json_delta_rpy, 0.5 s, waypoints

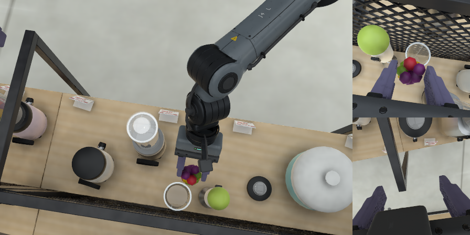R 532 -337 422, 0 0 -100, 0 -100 0, 94. L 728 151 262, 57 -2 -82, -3 -100 0, 47. Base. Camera 785 117 1069, -22 -3 -98, -15 99 1

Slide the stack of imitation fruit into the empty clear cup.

{"right": {"position": {"x": -0.1, "y": -0.1, "z": 0.1}}, "left": {"position": {"x": 54.4, "y": -22.9, "z": -4.6}, "rotation": {"roll": 0.1, "pitch": -0.4, "yaw": 1.9}, "grip": 0.40}, "base": {"forward": 0.0, "left": 0.1, "turn_left": 0.0}}
